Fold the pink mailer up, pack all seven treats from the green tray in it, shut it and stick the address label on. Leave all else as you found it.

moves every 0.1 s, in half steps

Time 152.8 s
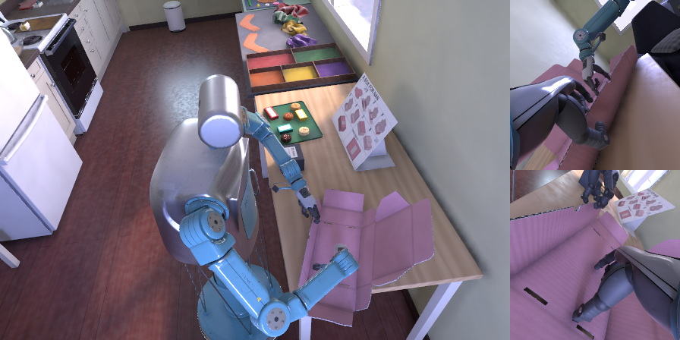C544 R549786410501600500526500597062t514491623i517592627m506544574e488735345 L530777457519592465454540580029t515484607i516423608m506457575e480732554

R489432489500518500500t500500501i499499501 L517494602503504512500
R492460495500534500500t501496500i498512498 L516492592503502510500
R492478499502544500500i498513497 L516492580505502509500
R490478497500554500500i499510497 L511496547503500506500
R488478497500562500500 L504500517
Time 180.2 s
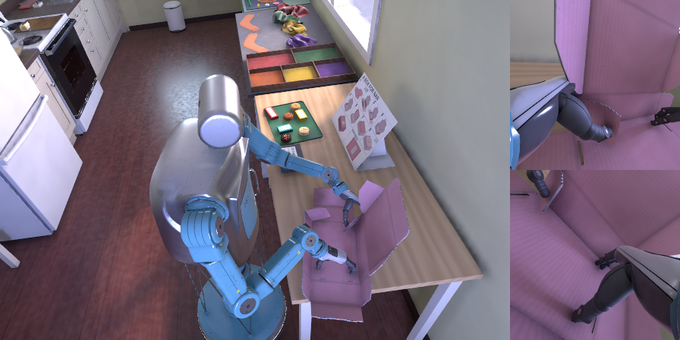C544 R545789407501600494599498487096t515489622i521606624m504607625e465754367 L573780448489557419401500513052t515491625i521415625m504433626e491747525

Lt501487499i499506500m500498499
Rm501499502 Lt501485499i499507500m500498499
Li500507500m500503499
Lt500496500m500504500
Lt500497499i500505499m500506499
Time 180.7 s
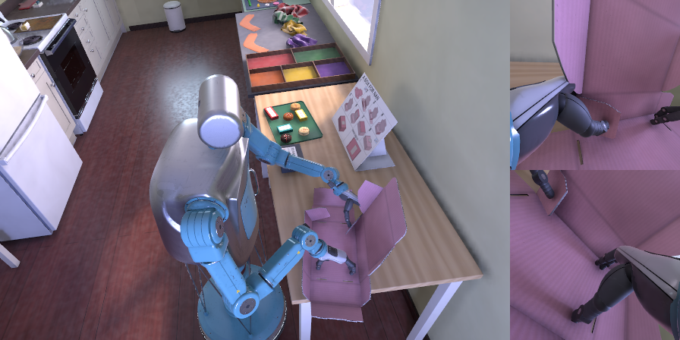C544 R545789407502600494599498487096t515489622i521606624m504606625e465754367 L572780448488558419401499514035t516478624i521423625m504432625e491747525

Lt500495499i500505499m500506499
Lt500493499i500505500m500506499
Lt500493499i500504500m500507499
Lt500493499i500504500m500508498
Lt500493499i500505499m501509498
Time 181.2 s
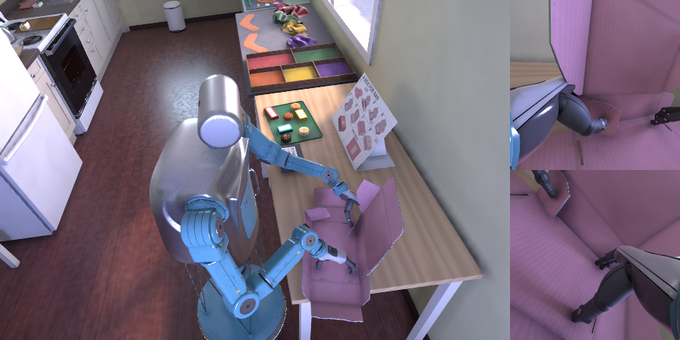C544 R545789407502600494599497487096t515489622i521606624m504606625e465754367 L573780448489558419401500514024t515472623i521430625m504436625e491747525

Lt500493499i500506499m501510497
Lt500493499i500505499m501510497
Rm502500501 Lt500492498i500505499m500510497
Lt501492498i500505499m500509497
Lt501492498i500505499m500509497
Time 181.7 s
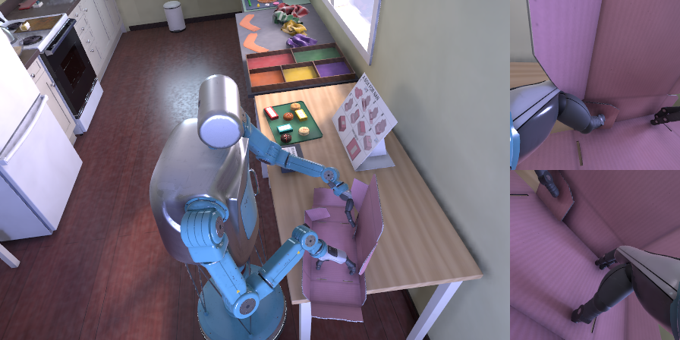C544 R545789407502600494599497487096t516489622i521606624m504606625e465754367 L573780448489558419401500514008t516464622i521438623m504442624e491747524

Rt501504501 Lt501493498i500505499m500509497
Lt500493498i500505499m500510497
Rm501500501 Lt500492498i500505499m500512496
Lt501491497i500505498
R498518498 Lt501488496i499506498m501513494
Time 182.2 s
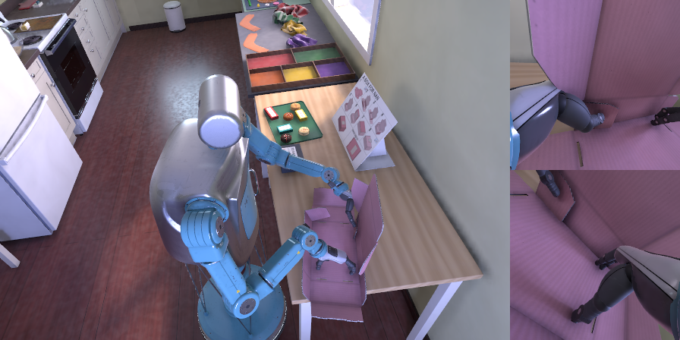C544 R545789407502600494599497487096t516489622i521606624m505606625e465754367 L573780448489558419401500514004t515462622i521442623m504444625e491747524

Lt501487496i499507498m501514494
Lt501486495i499507498
Li500508498m501514494
Rm500500501 Lt501488496i500506498m502512495
Lt501492498i500503499m503511495
Rm500500501 Lt501495499i500501500m502509496
Rm501500500 Lt500499500i500499500m501508496
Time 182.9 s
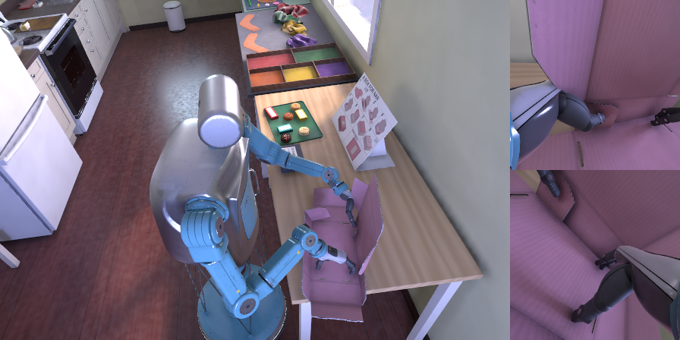C544 R545789407502600494599497487096t515489622i521606624m504606626e465754367 L573780448489557419401500513005t515463623i520442623m504444626e491747525

Rm501500500 Lt500501500i500497501m500508497
Lt500502500m501507497
Rm500500501 Li500497501
Rm500500501 L498504498i500499500m500505497
L506500501t500499500m500502499
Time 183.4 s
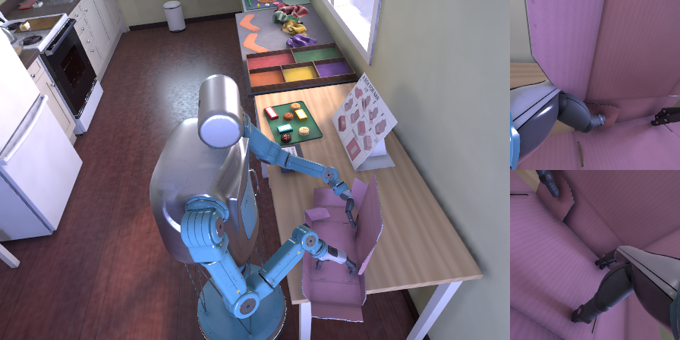C544 R545789407501600494599498487096t515489622i521606624m504606625e465754367 L573780448489558419401500513009t515465623i520439624m504444626e491747525

L512494505t500499500m499499500
L512490521t500501500i500499500m500498500
L510486537500500500500t500500499i500499500m500499500
L511490549t500501500m500499500
R498512498 L514494558t500501500i500499500m500499500
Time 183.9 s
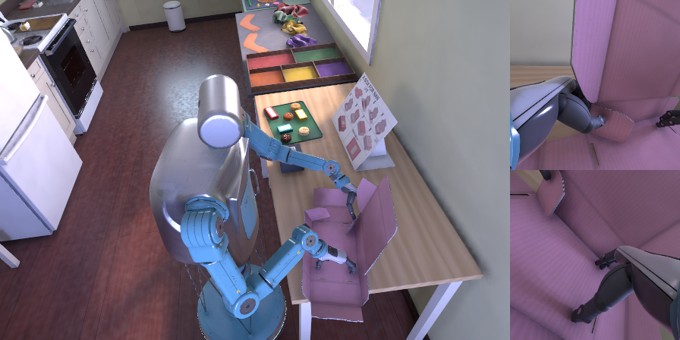C544 R545789407501600494599498487096t516489622i521606624m504607625e465754367 L575777457488557419401499514013t515467623i521438624m504441627e492745528

R496466500 L515496562t500509501i500491501m500489499
R492414501502498502500t500510504i500494502m500497501 L510496559t500515501i500484501m500485498
R485402490510478497500t499511502i500488501m500491500 L498478560508500499500t500519501i500480501m500482499
R475428475521454494500t499508501i500486501m500488500 L485458561518500498500t500520501i500480501m500483500
R472444465525442491500t499504499m500489499 L485446561523500496500t500520500i500481500m500480500
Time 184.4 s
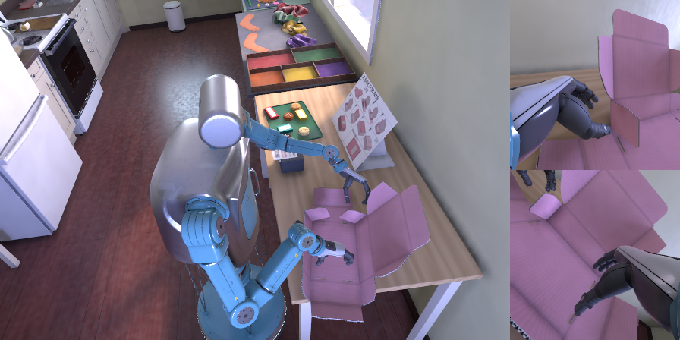C544 R541771404504600504600496509080t515500625i521593626m504597626e465752359 L576771474489564424401500514056t515488625i521414626m504420625e490740539

R468448462527440489500t500504499i500498499m500496499e461454377 L482448554525500497500t500520500i500481500m501480500
R448464460527440489500i500499500m500495500 L462458518534502498500t501517499i501484498m501480499
R424482456525438491500t500499500i500494500 L437470473547502497500t500515498i501490498m500484500
R415492453523440492500t500497499i500499500m500498500 L427478450551500493500m500490500
R419494453521444492500t500502500i500498500m500499500 L431480450551500493500t500505499i500496499
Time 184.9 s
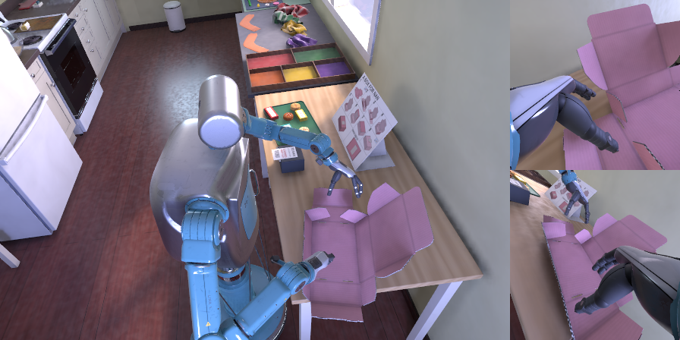C544 R524764394504596528579480557074t515501625i521588625m504591625e448734326 L562763473493588454401499514096t515511623i521399626m504394625e488733549

R438516463508472479500t500514499i500494500m500497499 L435482451551500493500
R458546477496510463500t500497499i500502500m500499500e397484505 L431486450551500493500
R473544491491520469500t500498499 L450498440547500495500
R486520497496510485500 L484514428539502496500
R500504498498502496500m500501500 L507526420532502497500
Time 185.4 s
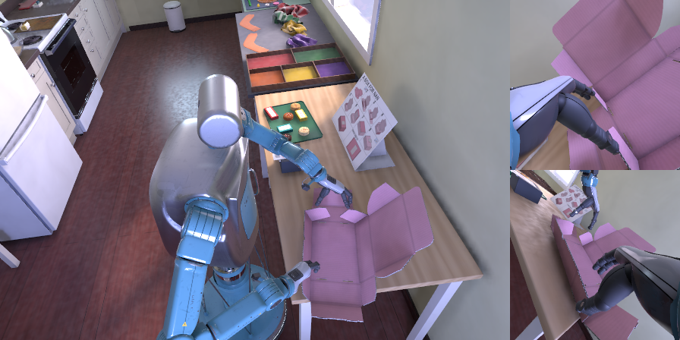C544 R516771390524594526574465557072t515503624i521590625m504590625e429726323 L551763459499600493401500513096t515512623i521396625m504394625e498739532

L511528421530502497500
L502518444522502498500
L499506476
hold
hold
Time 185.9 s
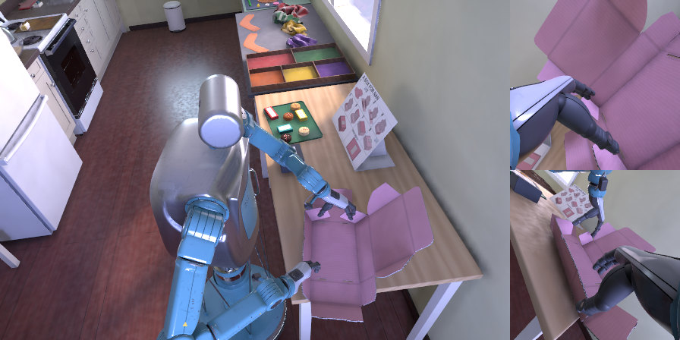C544 R516771390524594526574465557073t515503624i521591625m504591625e429726323 L552766450500600506401499514096t515512623i521395625m504394625e505741516

hold
hold
hold
L498500500
hold
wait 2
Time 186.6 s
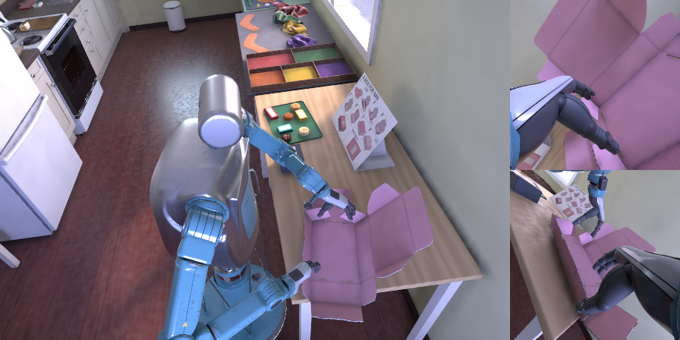C544 R516771390524594526574465557073t515503624i521591625m504591625e429726323 L551766450500600505401499514096t515512623i521395625m504394625e505741516

R498500498 L498530500500498498500
R500504496 L496564498
R508522499496504500500 L496592498e473518509
R518542502492508499500 L498602498
R522550502490510499500 L500576502
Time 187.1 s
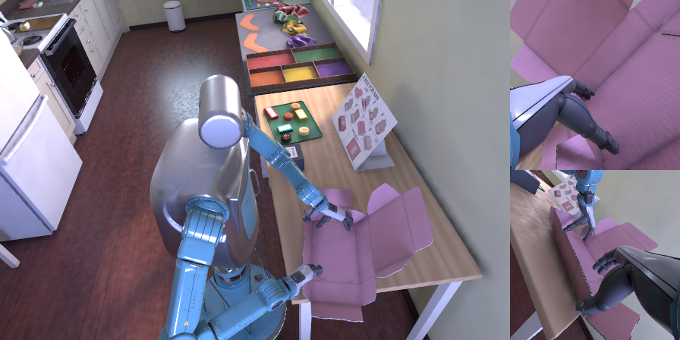C544 R519777389525594522576467555073t515503624i521591625m504591625e428730326 L551786449500600506401499513096t515512623i521395625m504394625e499744518

R522546500490508499500t500502500 L500540502
R528522497494498499500i500498500m500498500 L498522502
R539496496498488498500t500504500i500497500m500497500 L498518502
R546484501500472500500t500506500i500495500m500495500 L500518502
R551484510500456500500t500501500i500493500m500493500
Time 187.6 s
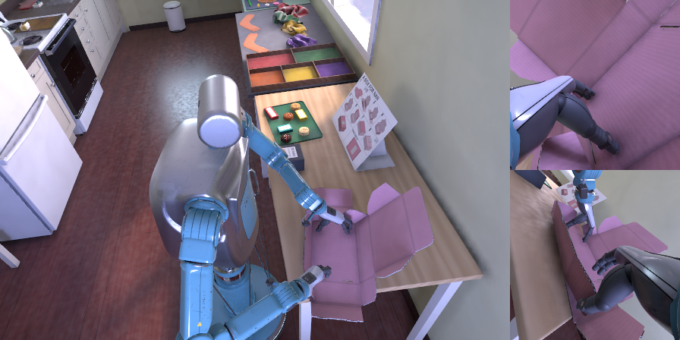C544 R528779390523595521568469566066t516507624i521587625m504587625e440732325 L551789449503600505401502513096t515513623i521395625m504394625e497746518

R550486519500452500500i500489500m500489500e607472473
R545486531500452500500t500507500i500497500m500499500e590498506
R535484548500452500500t500518500i500495500m500500499 Lm501499501
R528484559502456500500t501528497i499491499m500499499
R515490566502460500500t501526496i499489499m500496499
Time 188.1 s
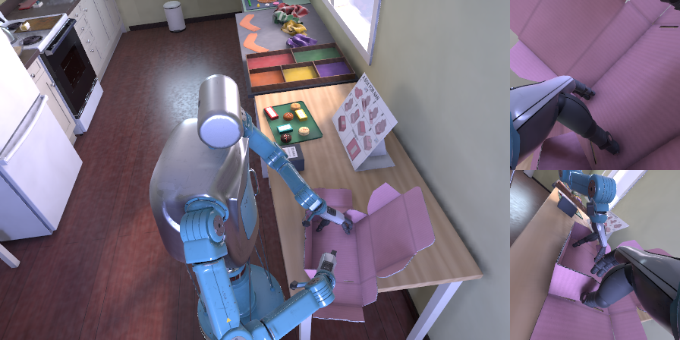C544 R537776401512595529535468588040t516523623i521575625m504581624e464731326 L551789449503600505401502513096t516513623i521395625m503394625e497746518

R503496569500462500500t501524494i500484497m500488499 Lt499498500
R489504569500466500500t499487502i501504501m500497501 Lm502499502
R477510566500470500500t498479503
R468514557500482502500t498473504
R465516546t500482501i500504500
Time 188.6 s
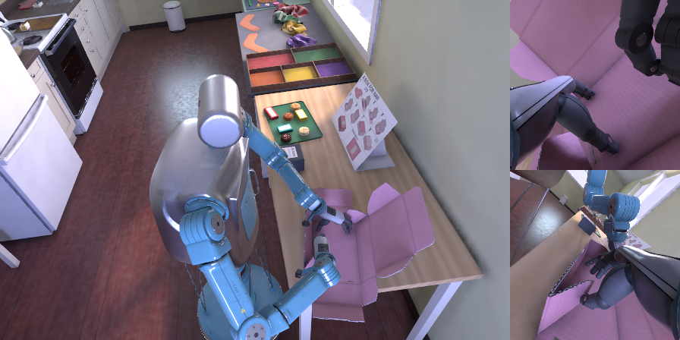C544 R531778418504595531512469594049t514513625i521576626m504577625e474737336 L551789449504600505401503513096t515512623i521395625m504394626e497746518

R475512527
Rt502496500
Rt502500500 Lm501499501
Rt502503500
R502502500t501505500
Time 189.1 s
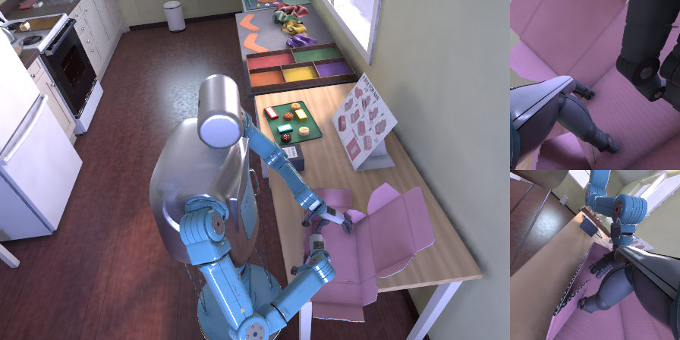C544 R529779421504595531512469594055t515508625i521577625m504577625e473738337 L551789449504600505401503512096t515512623i521395625m504394626e497746518

Rt501506500 Lt500498500m502498500
Rt501507500
R507498495t501507500 Lt500497500
R526490469500504500500t501506499 Lt501495501
R543482436500512500500t501505499
